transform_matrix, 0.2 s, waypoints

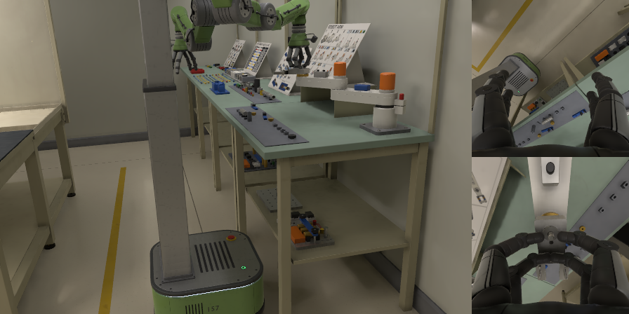R 491 182 1000, 0 0 -100, -81 -58 0, 17, tips 18 -16 131, 18 18 132, -18 6 130, -18 -6 130. L 22 539 992, 0 0 -100, 68 73 0, 126, tips 18 74 147, 18 -74 147, -18 -74 147, -18 74 147. Base. Camera -147 -1569 1196, 18 94 -30, 98 -20 -4
right matrix: 0.584 -0.812 0.001 0.491 -0.812 -0.584 -0.005 0.182 0.005 0.002 -1.000 1.000; gripper: 0.017; thumb: 0.018 -0.016 0.131; index: 0.018 0.018 0.132; middle: -0.018 0.006 0.130; ring: -0.018 -0.006 0.130
left matrix: -0.729 0.685 0.003 0.022 0.685 0.729 -0.004 0.539 -0.005 -0.001 -1.000 0.992; gripper: 0.126; thumb: 0.018 0.074 0.147; index: 0.018 -0.074 0.147; middle: -0.018 -0.074 0.147; ring: -0.018 0.074 0.147
base: 0.000 0.000 0.000

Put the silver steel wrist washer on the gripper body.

right matrix: 0.586 -0.811 0.002 0.491 -0.811 -0.586 -0.007 0.182 0.007 0.002 -1.000 0.998; gripper: 0.003; thumb: 0.018 -0.009 0.127; index: 0.018 0.006 0.125; middle: -0.018 -0.002 0.126; ring: -0.018 0.002 0.126
left matrix: -0.720 0.694 0.001 0.021 0.694 0.720 0.003 0.539 0.001 0.003 -1.000 0.992
base: 0.000 0.001 0.000
